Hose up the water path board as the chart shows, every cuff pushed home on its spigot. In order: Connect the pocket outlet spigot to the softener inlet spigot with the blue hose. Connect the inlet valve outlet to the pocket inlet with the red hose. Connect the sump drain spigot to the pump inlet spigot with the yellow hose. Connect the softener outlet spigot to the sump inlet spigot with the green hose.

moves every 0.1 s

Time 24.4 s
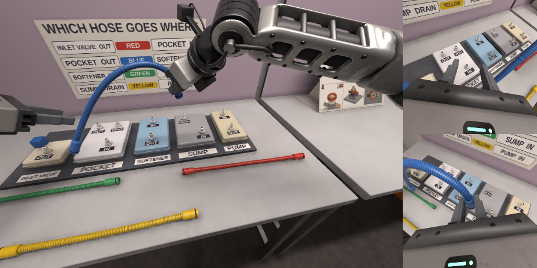C539 R481539343448565555562484577019e580517296 L408555333540558571585505448050e368536226 E500539

R550498485499496494500e541501480 L534510493496506510496
R552501484499496494500e543503476 L536512492497506510500
R552501484500496495500e542504472 L536512492497506510500
R553502485500496494500 L536511493496506511500
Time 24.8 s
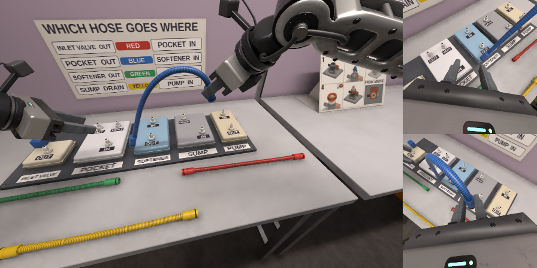C539 R505538335451570552555479581019e598518285 L424560329536568564578516440044e368531233 E500539

R553502487499496494500 L536511494496506511496
R553502487499496495500 L537510495496506510500e507478533
R554503485499496494500 L536510495496505510500e510476536
R555503483499496494500 L536509495497505511500e514475538
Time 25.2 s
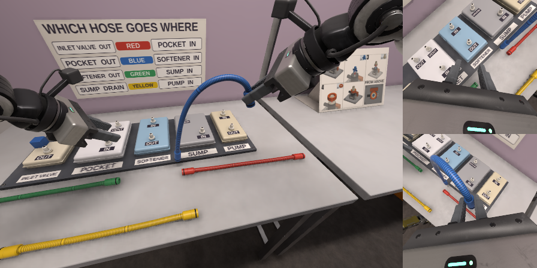C539 R525539330453574549549476584019e614521270 L438564327530576558571523433040e371523247 E500539

R552503484500496495500 L535510494497506510497e518477538
R548503486500497495500 L532508495497506509507
R541502488499497495500 L528508495497505508500
R533501490499498496500 L524506496497504506500
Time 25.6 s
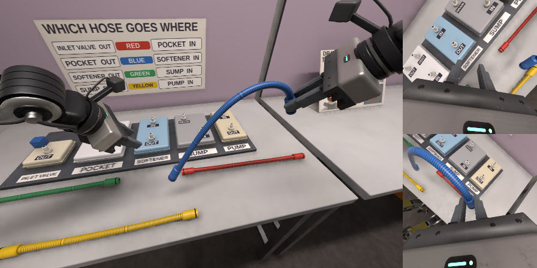C539 R548540323457578546541472587019e623525255 L454568325522583552560530426037e379514262 E500539

R525500493500499498500 L519504496498503504500
R516500495500499499500 L512503498499501503500
R508501497 L506502499499501502503
R503501499499500499500
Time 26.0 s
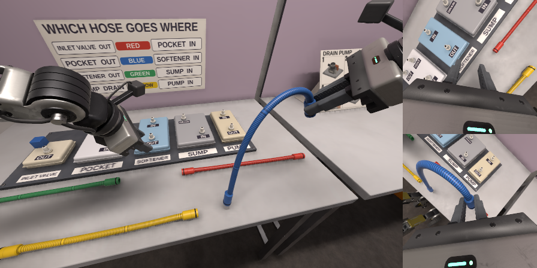C539 R556540320458579545539471587019e625526248 L460569324519585549556532424040e384510269 E500539

L500500500500500500495
R500499500500500500500
hold
hold
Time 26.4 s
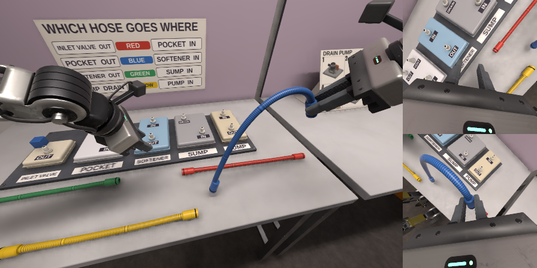C539 R556540320459579545539471587019e625526248 L460569324519585549556532424035e384510269 E500539

R499500501
hold
hold
hold
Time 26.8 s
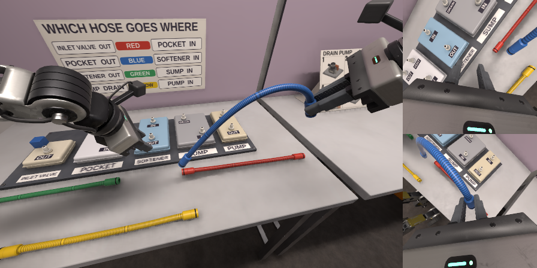C539 R556540320458579545539471587019e625526249 L460569323519585549556532424035e384510269 E500539

hold
hold
hold
hold
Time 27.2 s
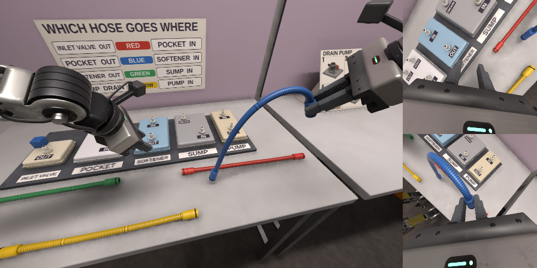C539 R556540320458579545539471587019e625526249 L460569324519585549556532424035e384510269 E500539

hold
hold
hold
hold
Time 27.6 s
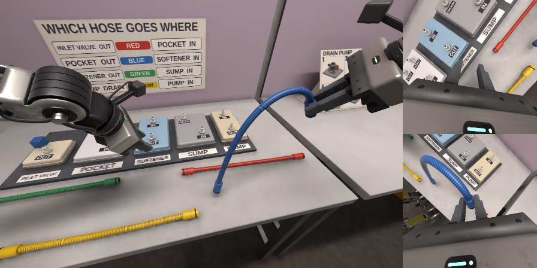C539 R556540320458579545539471587019e625526249 L460569324519585549556532424035e384510269 E500539

hold
hold
hold
hold
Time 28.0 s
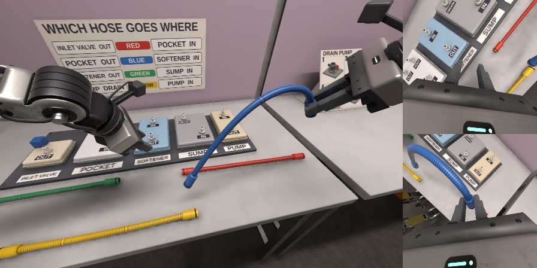C539 R556540320458579545539471587019e625526249 L460569324519585549556532424035e384510269 E500539

hold
hold
hold
hold
